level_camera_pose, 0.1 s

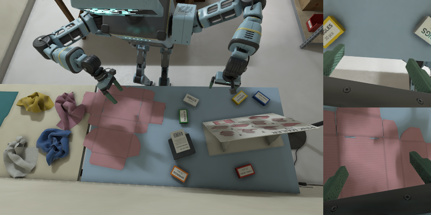R -294 831 376, 43 77 -47, -5 -50 -87, 110. L 281 836 408, 0 100 0, -98 0 20, 110. Base. Camera 980, -6 94 34, 100 6 0
R427708344543577453495450413110 L570709352500600500402500520110 B500500500

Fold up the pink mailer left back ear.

R423712351534588467492467406110
